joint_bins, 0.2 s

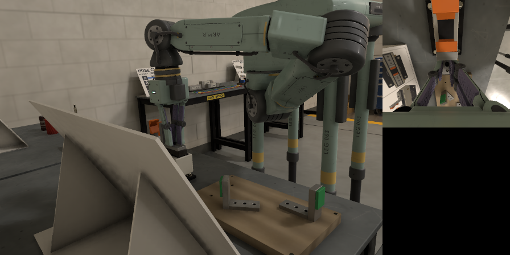R joints -65 114 66 123 57 95 25, 569 -34 127, 0 0 -100, -100 0 0, 14. Torso joints 594. Base. Camera 934 523 315, -59 -77 -24, -78 62 -7

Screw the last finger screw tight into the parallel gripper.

129 127 127 128 128 130 127 30 127 128 128 128
